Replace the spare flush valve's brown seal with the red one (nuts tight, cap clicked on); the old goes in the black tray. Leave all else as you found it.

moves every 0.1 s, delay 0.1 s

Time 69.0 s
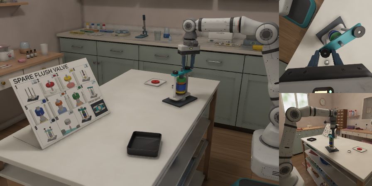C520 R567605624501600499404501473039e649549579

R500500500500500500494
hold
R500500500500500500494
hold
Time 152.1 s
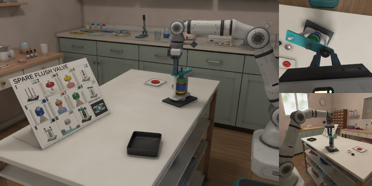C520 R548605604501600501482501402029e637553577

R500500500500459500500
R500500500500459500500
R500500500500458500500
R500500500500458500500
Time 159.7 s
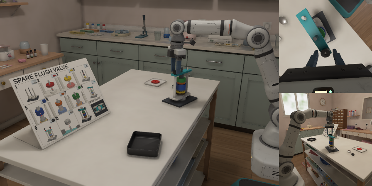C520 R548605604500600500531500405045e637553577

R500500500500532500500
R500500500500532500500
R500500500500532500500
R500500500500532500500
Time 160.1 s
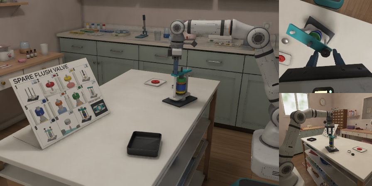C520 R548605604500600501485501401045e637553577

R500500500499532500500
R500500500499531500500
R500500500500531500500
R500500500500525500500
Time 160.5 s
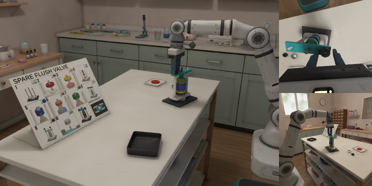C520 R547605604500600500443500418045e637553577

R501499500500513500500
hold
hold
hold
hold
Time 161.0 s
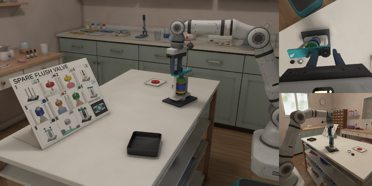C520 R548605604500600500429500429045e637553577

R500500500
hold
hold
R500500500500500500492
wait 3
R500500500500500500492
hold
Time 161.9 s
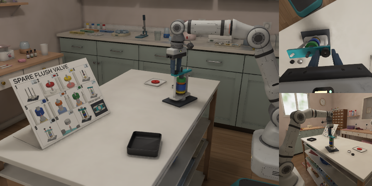C520 R548605604500600500430500429037e637553577

R500500500500500500492
hold
hold
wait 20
R500500500500491500500
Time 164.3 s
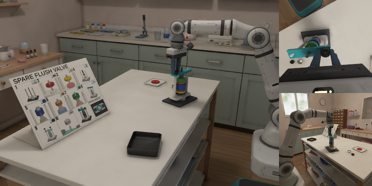C520 R548605604500600500430500429029e637553577

R500500500500475500500
R500500500500463500500
R500500500500459500500
R500500500500459500500
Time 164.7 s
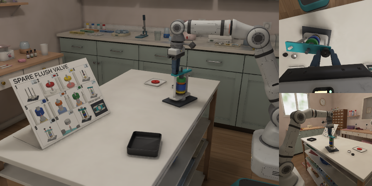C520 R548605604500600500454500411029e637553577

R500500500500459500500
R500500500500459500500
R500500500500459500500
R500500500500459500500
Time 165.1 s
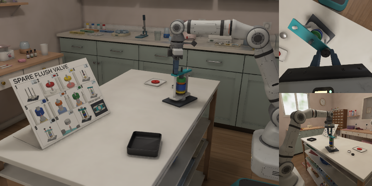C520 R548605604500600500512500401029e637553577

R500499500500459500500
R500499500500459500500
R500499500501459500500
R500499500501459500500
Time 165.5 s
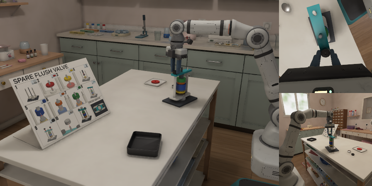C520 R548605604500600500566500425029e636553577

R500499500500458500500
R500499500500458501500
R500499500500459501500
R500499500500459500500
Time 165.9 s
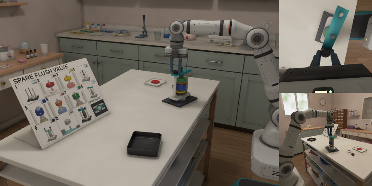C520 R548605604500600500597500475029e636553577

R500499500500459500500
R500499500500459501500
R500499500500459501500
R500499500500459500500
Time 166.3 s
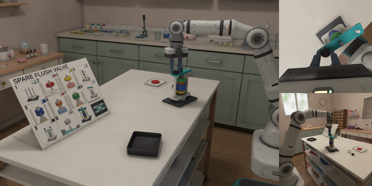C520 R548605604499600500594500534029e636553577

R500499500500468500500
R500499500500483500500
hold
hold
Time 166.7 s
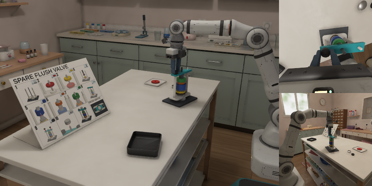C520 R548605604500600500571500571029e636553577

R500500500
R500499500
hold
R500498500
R500500500
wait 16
R500500500500500500516
hold
hold
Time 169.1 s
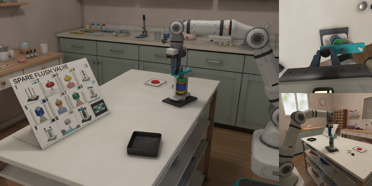C520 R548605604499600500570500571030e636553577

hold
hold
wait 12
R500500500500507500500
R500500500500519500500
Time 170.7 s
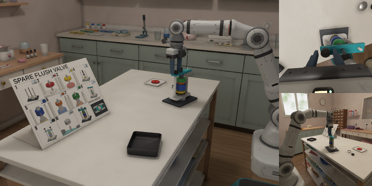C520 R548605604499600500570500571045e636553577

R500499500500528500500
R500499500500532500500
R501500500500532500500
R501500500500532500500
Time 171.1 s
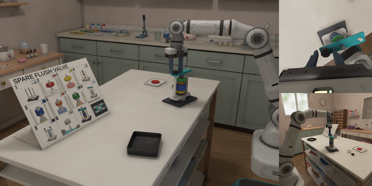C520 R548604604499600500591500542045e636553577

R500500500500532500500
R499500500500532500500
R500500500500532500500
R500499500500532500500
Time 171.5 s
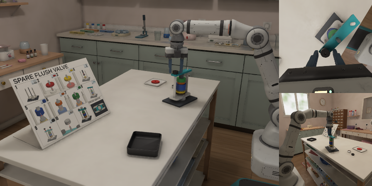C520 R548605604500600500600500497045e636553577

R500499500500532500500
R500500500500532500500
R500500500500532500500
R500500500500532500500
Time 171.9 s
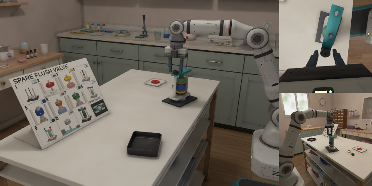C520 R548605604500600500588500452045e636553577

R499500500500531500500
R500500500500531500500
R500500500500532500500
R500500500499532500500
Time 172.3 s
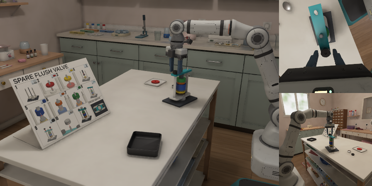C520 R548605604500600501558501418045e637553577

R500500500499532500500
R501500500500532500500
R501499500500532500500
R501499500500532500500
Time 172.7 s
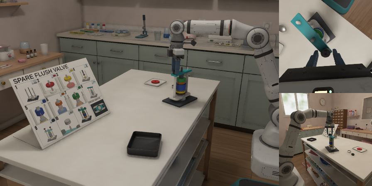C520 R548605604500600500514500401045e637553577

R500500500500532500500
R500500500500532500500
R500500500500532500500
R500500500500531500500
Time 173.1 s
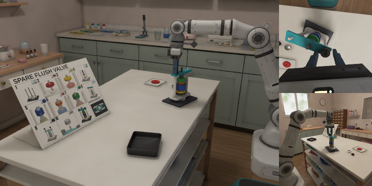C520 R548605604500600500468500405045e637553577

R500500500500531500500
R500500500500525500500
R500500500500513500500
hold
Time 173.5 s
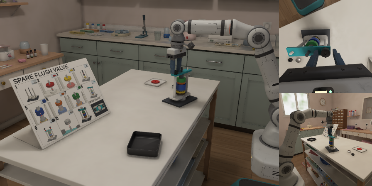C520 R548605604500600500432500427045e637553577

hold
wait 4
R500499500500500500492
hold
R500500500
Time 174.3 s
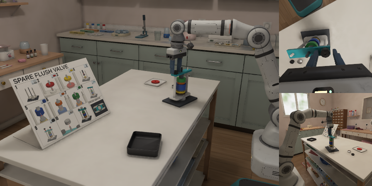C520 R548605604500600500430500429045e637553577

R500500500500500500492
hold
R500500499500500500492
hold
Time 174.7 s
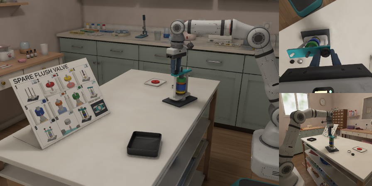C520 R548605604500600500430500429031e637553577

R500500499
hold
R500500499499500500492
hold
R500500500
hold
R500500500500500500500
hold
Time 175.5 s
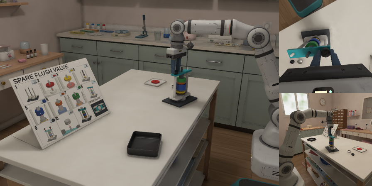C520 R548605604500600500430500429029e637553577

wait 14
R500500500500491500500
R500500500500475500500
R500500500500463500500
R500500500500459500500
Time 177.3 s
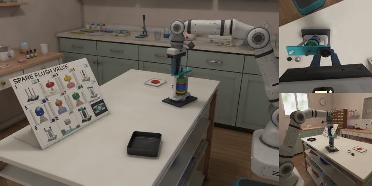C520 R548605604500600500442500419029e637553577

R500500500500459500500
R500500500500459500500
R500500500500459500500
R500500500500459500500
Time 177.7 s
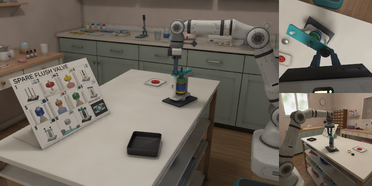C520 R548604604500600500497500400029e637553577

R500500500500459500500
R500500500500459500500
R500500500500459501500
R500500500500459501500
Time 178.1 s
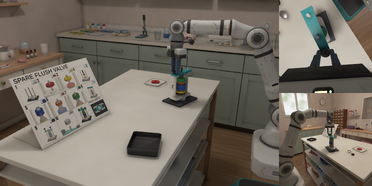C520 R548604604500600500547500412029e636553577

R500500500500459500500
R500500500501458500500
R500500500500458500500
R500500500500459500500
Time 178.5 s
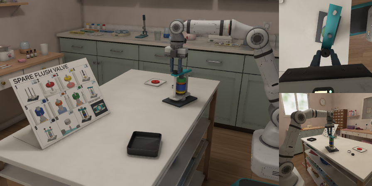C520 R548604604500600500592500461029e636553577

R500500500500459501500
R500500500500459501500
R500500500500459500500
R500500500500459500500
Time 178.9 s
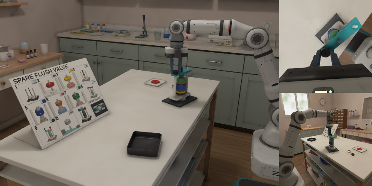C520 R548604604500600500599501512029e636553577

R500500500500459501500
R500500500500467501500
R500500500500483500500
hold
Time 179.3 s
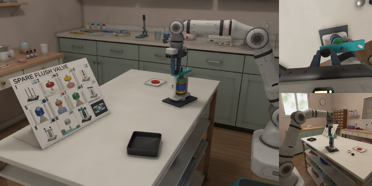C520 R548604604500600500576501565029e636553577

hold
hold
hold
R500499500
R501499500
hold
R500500500
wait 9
R501500500
hold
hold
hold
R500500500
hold
hold
R500500500500500500516
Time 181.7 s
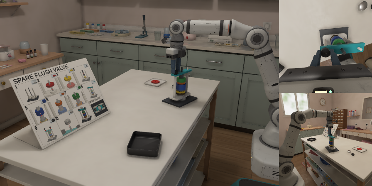C520 R548604604500600500570500571029e636553577

hold
hold
hold
hold
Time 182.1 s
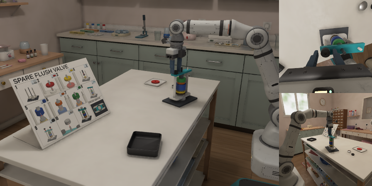C520 R548604604500600500570500571045e636553577

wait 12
R500500500500503500500
R500500500500514500500
R500500500500526500500
R500499500500531500500
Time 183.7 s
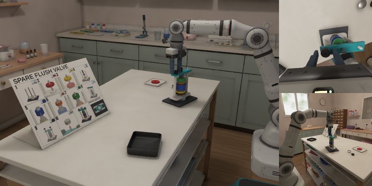C520 R548604604500600500576500565045e636553577

R500499500500532500500
R501500500500532500500
R501500500500532500500
R500500500500532500500
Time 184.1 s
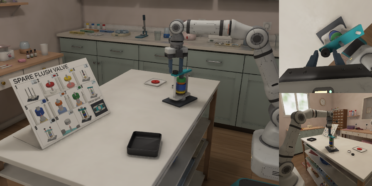C520 R548604604500600500597500525045e636553577

R499500500500532500500
R500500500500532500500
R500499500500532500500
R500499500500531500500
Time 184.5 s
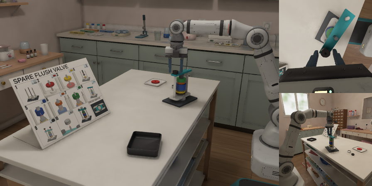C520 R548605604499600500598501478045e636553577

R500500500500531500500
R500500500500532500500
R500500500500532500500
R500500500500532500500
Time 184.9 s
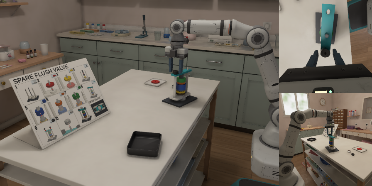C520 R548604604499600500578501437045e637553577

R500500500500532500500
R500500500500532500500
R500500500499532500500
R500500500499532500500
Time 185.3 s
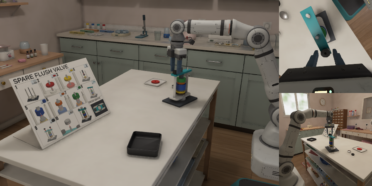C520 R548604604499600500541501409045e637553577

R501500501500532500500
R500500500500531500500
R500499500500531500500
R500499500500532500500
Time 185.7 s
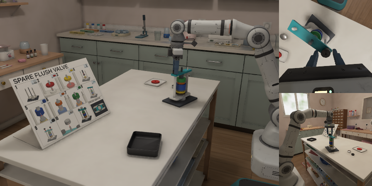C520 R548604604499600500496500400045e637553577

R500500500500532500500
R500500500500532500500
R500500500500532500500
R500500500500529500500
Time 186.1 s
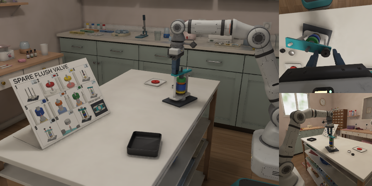C520 R548604604500600500452500412045e637553577

R500500500500518500500
hold
hold
hold
